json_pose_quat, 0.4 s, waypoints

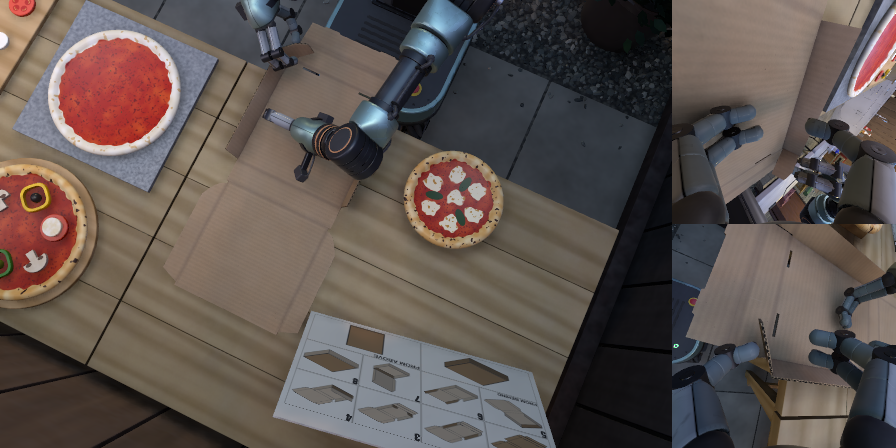R 441 -86 47, 22 63 -75, 87 22 44, 50, tips 0 -34 131, 12 33 132, -12 33 131. L 570 -40 37, -17 -68 -72, 15 -74 66, 45, tips 0 30 131, 12 -36 134, -12 -29 132. Base. Camera 852 206 1086, -14 -7 -99, -44 90 0
{"right": {"position": [0.441, -0.086, 0.047], "rotation": [0.089, -0.520, -0.776, -0.346], "gripper": 0.050, "thumb": [0.000, -0.034, 0.131], "index": [0.012, 0.033, 0.132], "middle": [-0.012, 0.033, 0.131]}, "left": {"position": [0.570, -0.040, 0.037], "rotation": [0.360, 0.926, 0.039, -0.105], "gripper": 0.045, "thumb": [0.000, 0.030, 0.131], "index": [0.012, -0.036, 0.134], "middle": [-0.012, -0.029, 0.132]}, "base": [0.000, 0.000, 0.000]}

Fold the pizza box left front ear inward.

{"right": {"position": [0.434, -0.094, 0.071], "rotation": [0.089, -0.469, -0.811, -0.338], "gripper": 0.049, "middle": [-0.012, 0.033, 0.132]}, "left": {"position": [0.557, -0.015, 0.069], "rotation": [0.368, 0.927, -0.055, -0.049], "gripper": 0.051, "thumb": [0.000, 0.034, 0.131], "index": [0.012, -0.035, 0.132], "middle": [-0.012, -0.033, 0.132]}}
